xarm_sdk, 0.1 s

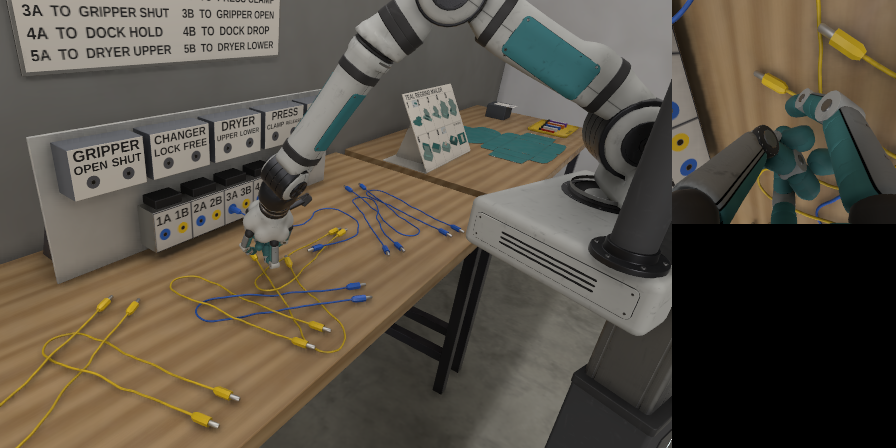R 580 370 59, 50 -6 -86, -63 66 -41, 32, tips 0 29 98, 15 -5 147, 16 22 108, -10 13 147, 14 5 119. Base. Camera -252 791 593, 71 -54 -45, -57 -82 9
arm.set_servo_cartesian([579.6, 369.6, 58.9, -154.6, 17.1, -128.2])
arm.set_gripper_position(171)
arm.move_thumb(0.0, 28.6, 98.4)
arm.move_index(15.1, -4.9, 147.0)
arm.move_middle(15.7, 22.0, 108.1)
arm.move_ring(-9.5, 12.8, 146.6)
arm.move_little(14.2, 4.7, 118.7)
base.move(0.0, 0.0, 0.0)

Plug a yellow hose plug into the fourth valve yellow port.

arm.set_servo_cartesian([579.7, 369.3, 59.6, -154.6, 17.1, -128.1])
arm.set_gripper_position(168)
arm.move_thumb(0.0, 27.9, 100.4)
arm.move_index(15.3, -4.9, 147.0)
arm.move_middle(15.6, 22.2, 108.2)
arm.move_ring(-9.9, 12.7, 146.8)
arm.move_little(15.6, 5.4, 116.4)
